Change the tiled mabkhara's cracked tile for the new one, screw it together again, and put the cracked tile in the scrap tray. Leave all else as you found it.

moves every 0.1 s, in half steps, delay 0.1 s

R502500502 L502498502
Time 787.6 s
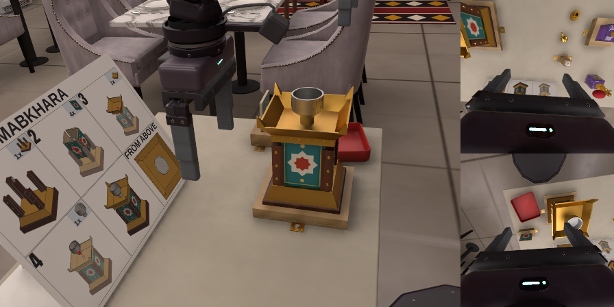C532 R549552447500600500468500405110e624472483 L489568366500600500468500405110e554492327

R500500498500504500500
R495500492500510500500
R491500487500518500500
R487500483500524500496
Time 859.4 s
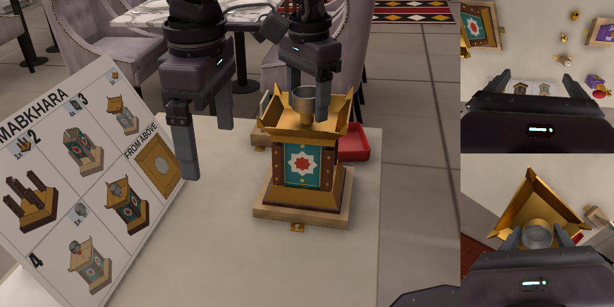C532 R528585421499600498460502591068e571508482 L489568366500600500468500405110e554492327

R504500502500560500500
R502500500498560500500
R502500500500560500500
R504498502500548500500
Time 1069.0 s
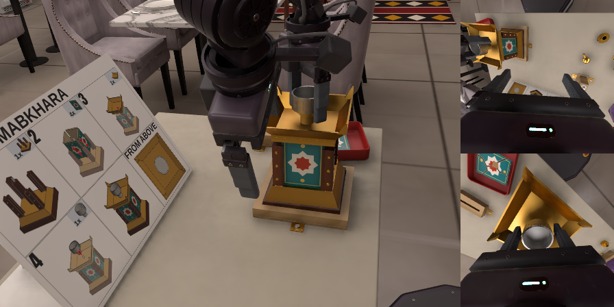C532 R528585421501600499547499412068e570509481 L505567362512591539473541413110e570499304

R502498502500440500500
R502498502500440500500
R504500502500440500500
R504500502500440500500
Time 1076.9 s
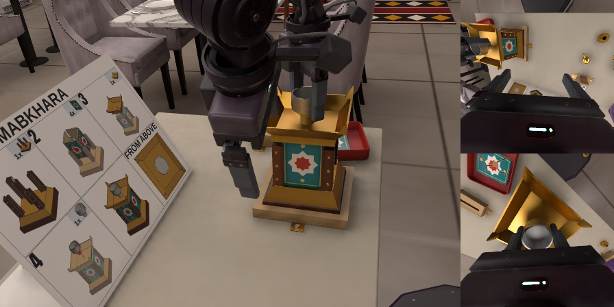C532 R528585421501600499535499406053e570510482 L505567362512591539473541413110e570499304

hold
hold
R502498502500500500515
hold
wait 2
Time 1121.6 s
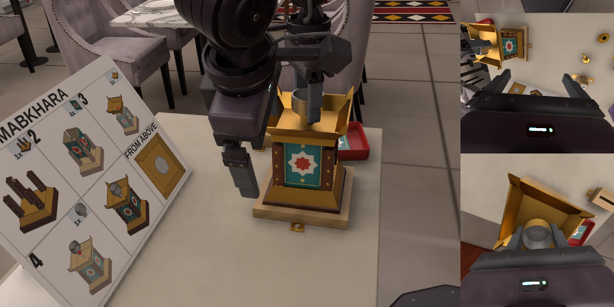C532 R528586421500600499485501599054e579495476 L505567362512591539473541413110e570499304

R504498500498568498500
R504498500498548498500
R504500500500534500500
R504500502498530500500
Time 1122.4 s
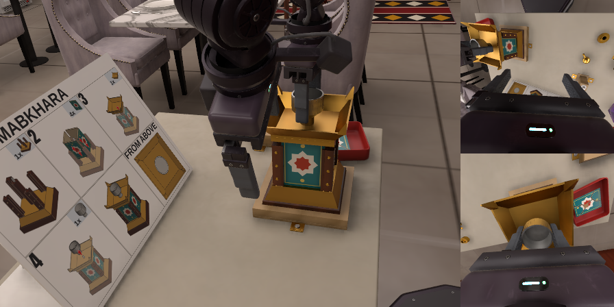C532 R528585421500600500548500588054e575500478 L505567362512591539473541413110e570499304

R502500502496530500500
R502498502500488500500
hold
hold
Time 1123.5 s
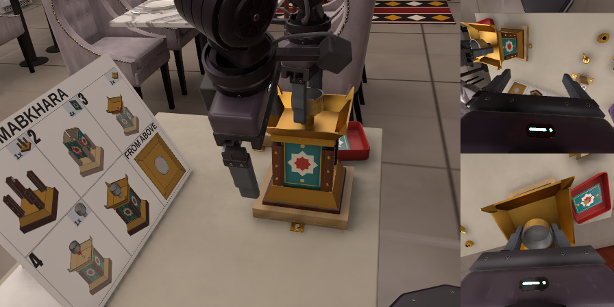C532 R528585421501600500549500587069e575500478 L505567362512591539473541413110e570499304

hold
hold
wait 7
R504500502500486500500
R504500500500462500500
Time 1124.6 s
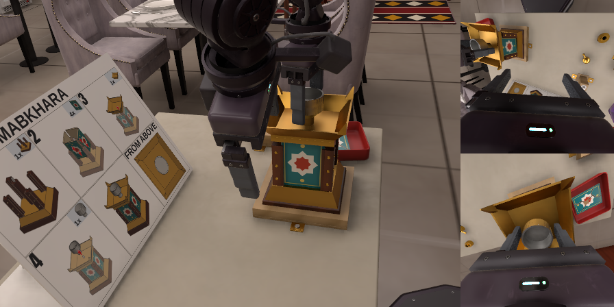C532 R528586421501600500546500589068e575500478 L505567362512591539473541413110e570499304

R502498500500446502500
R502498500498440502500
R504500502498438500500
R502498502500440500500
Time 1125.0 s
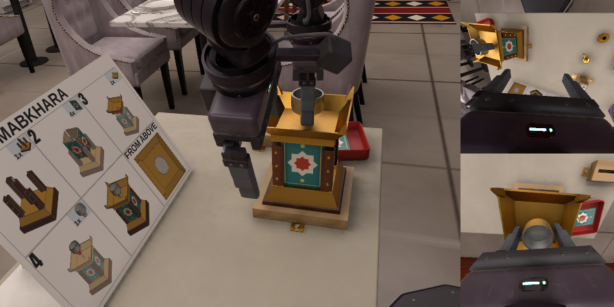C532 R528586421500600499509501600068e576498477 L505567362512591539473541413110e570499304

R502498502500454500500
R502498502500478500500
hold
hold
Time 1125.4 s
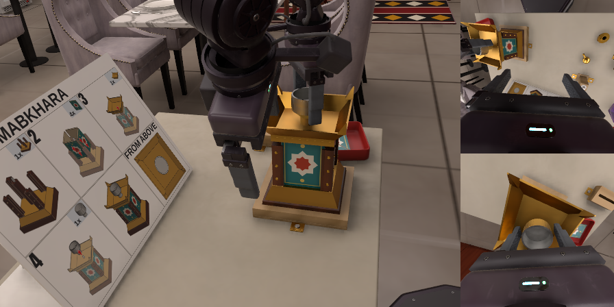C532 R528585421501600500482500598068e578496476 L505567362512591539473541413110e570499304

hold
R504500500
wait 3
R502498502500500502460
R502498502500500502460
R502498502498500500460
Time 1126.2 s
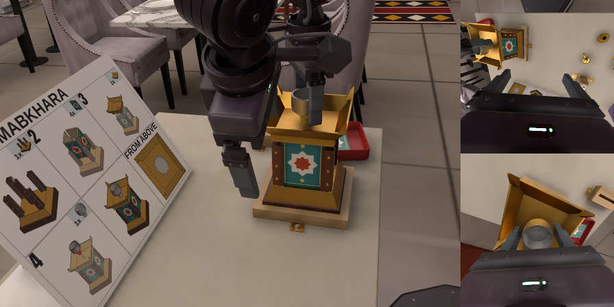C532 R528586421500600500482500598068e578496476 L505567362512591539473541413110e570499304

hold
R502498500500500500500
R502498500500500500460
R502498500500500500490
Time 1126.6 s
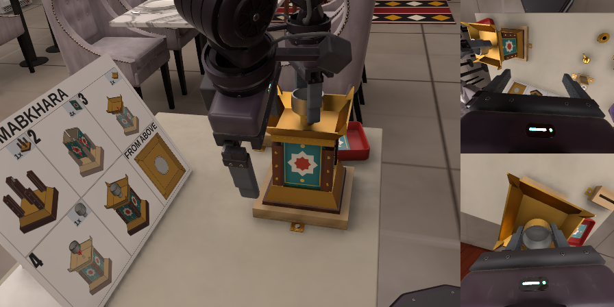C532 R528585421500600499482501598053e578496476 L505567362512591539473541413110e570499304

R504498500500500500490
R502498500500500500490
hold
hold
hold
R504498502
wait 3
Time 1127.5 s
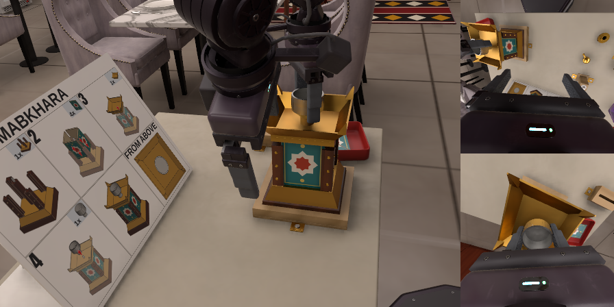C532 R528585421501600500482501598053e578496476 L505567362512591539473541413110e570499304

hold
hold
hold
hold
hold
hold
R502498500
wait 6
R502498502500506502500
R502498502500514500500
R502498502500522500500
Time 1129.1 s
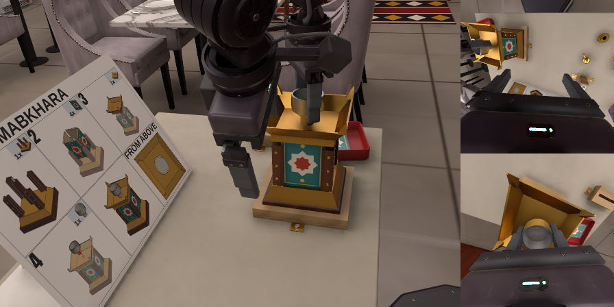C532 R528585421500600500483500599053e578496476 L505567362512591539473541413110e570499304

R502498500500522500500
R504498502500516500500
R504498502500512500500
R504498502500512500500
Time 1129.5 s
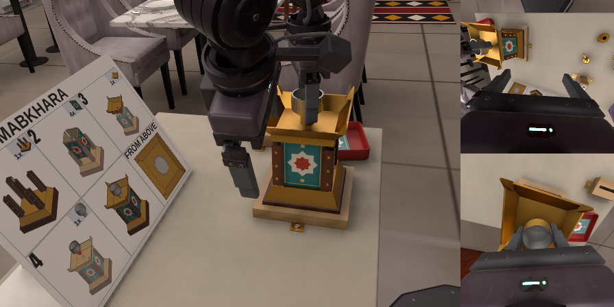C532 R528585421500600500494500600053e577497477 L505567362512591539473541413110e570499304

R504498502500512500500
R504498502500510500500
R504498502500510500500
R504498502500510500500
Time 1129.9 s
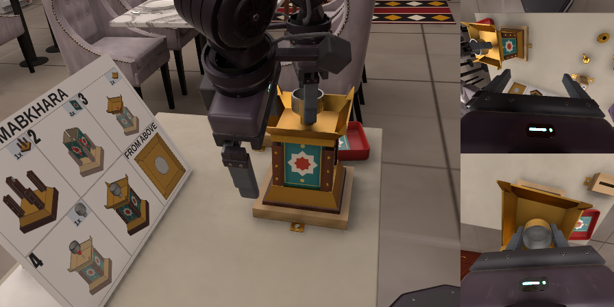C532 R528585421500600500500500600053e577497477 L505567362512591539473541413110e570499304

R502498502500512500500
R504498502500498500500
hold
hold
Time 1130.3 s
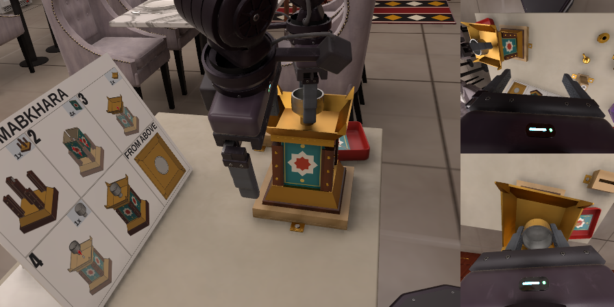C532 R528585421500600500502500600053e577498477 L505567362512591539473541413110e570499304

R502498502
hold
R502498502500498500515
hold
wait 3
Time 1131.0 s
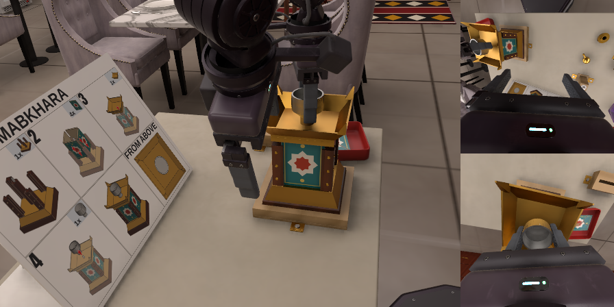C532 R528585421500600500502500600054e577497477 L505567362512591539473541413110e570499304

hold
hold
hold
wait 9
R504488500500500500505
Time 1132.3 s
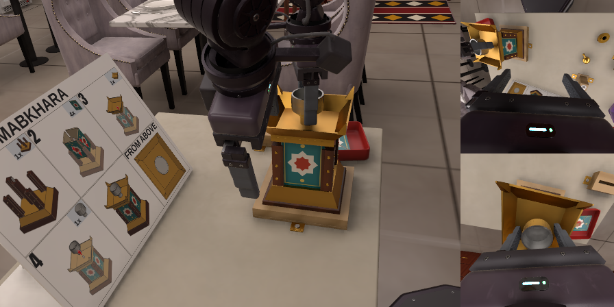C532 R528585421500600500501500600068e577497477 L505567362512591539473541413110e570499304

R504474500500500500506
R502462502
R502454502498500502511
R504452502
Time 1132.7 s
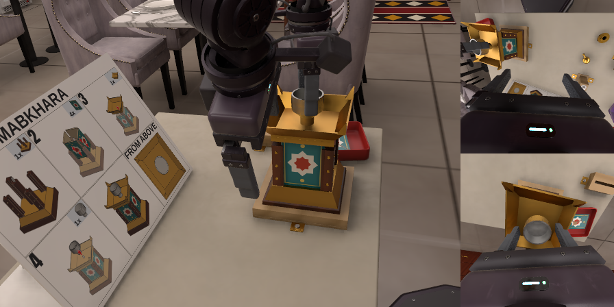C532 R528578421500600499501501600079e579494477 L505567362512591539473541413110e570499304

R504452506500500500508e523474484
R507454514
R510454521500500500506
R512458529e528474504
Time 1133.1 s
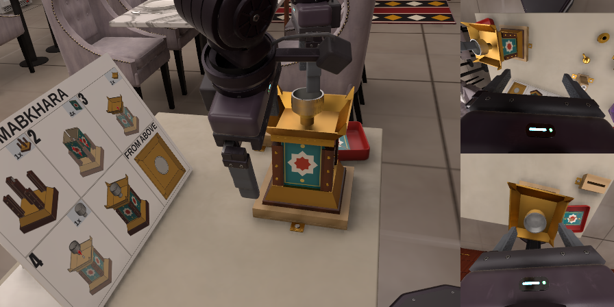C532 R529569423500600500501500600092e584490476 L505567362512591539473541413110e570500304

R515466533500500500503e534470503
R515476535
R515484533500500500503
R515488535
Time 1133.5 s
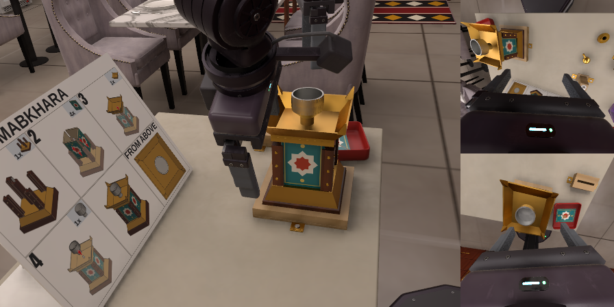C532 R531562430500600499501501600099e591485479 L505567362512591539473541413110e570499304

R515488537500500500503
R517490537
R517492539500500500503
R515492541
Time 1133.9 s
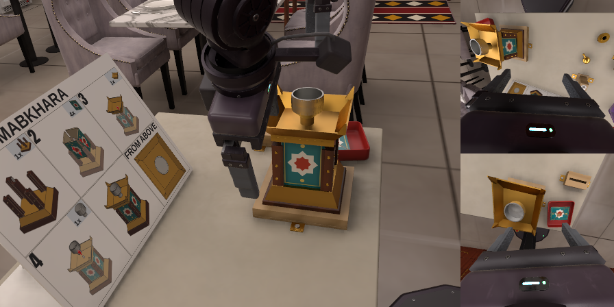C532 R534560439500600499501501600105e596483486 L505567362512591539473541413110e570499304

R515492543
R517494545
R520494547502500500503
R520494549
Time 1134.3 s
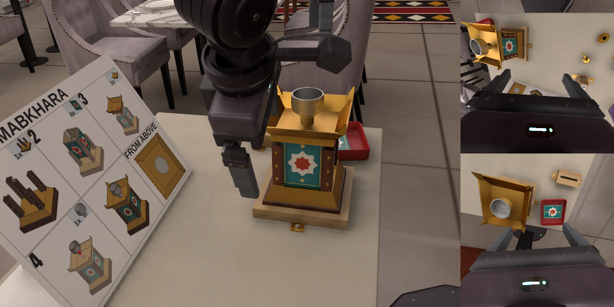C532 R537559448500600500501500600108e601483492 L505567362512591539473541413110e570499304

R520494551500500500500e528496522
R520494553
R522496553
R520498551
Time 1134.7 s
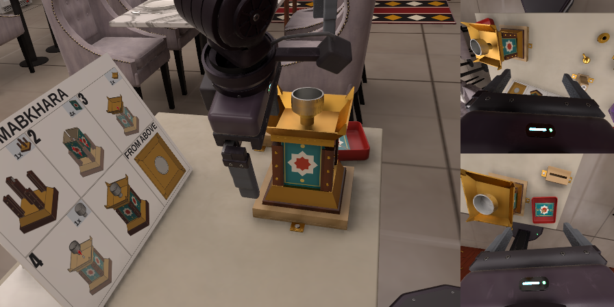C532 R541558458500600500501500600108e607482497 L505567362512591539473541413110e570499304

R515500543
R513500533
R512498523
R507500514
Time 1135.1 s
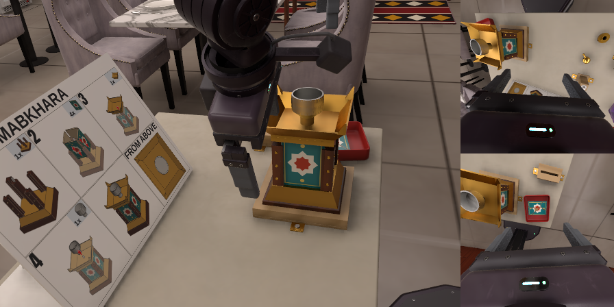C532 R543558467500600500501500600108e612483503 L505567362512591539473541413110e570499304

hold
hold
hold
R504498500
hold
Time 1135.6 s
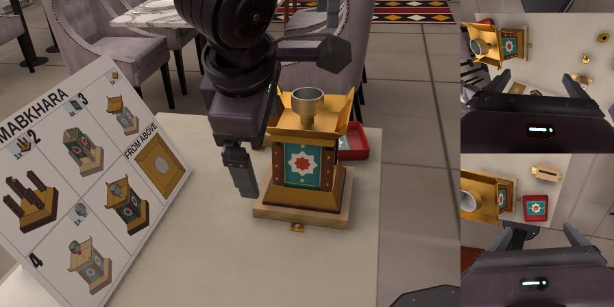C532 R543558468500600500501500600108e612483503 L505567362512591539473541413110e570499304

hold
hold
hold
hold
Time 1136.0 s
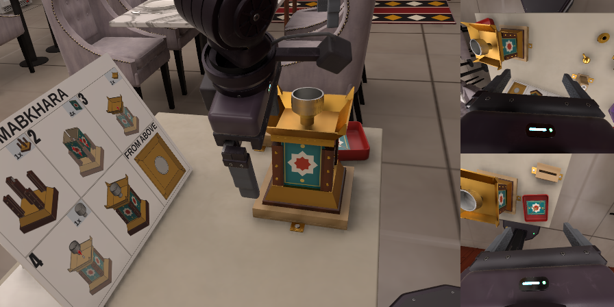C532 R544558467500600500501500600108e612483503 L505567362512591539473541413110e570499304

hold
hold
hold
hold
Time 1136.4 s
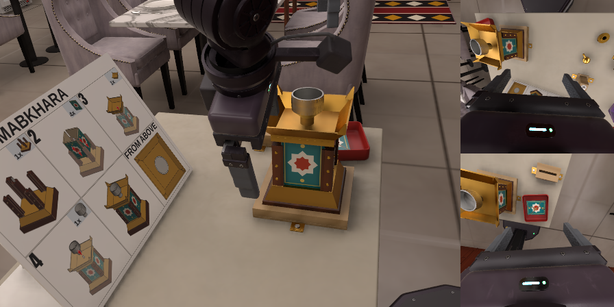C532 R544558467500600500501500600108e612483503 L505567362512591539473541413110e570499304

done
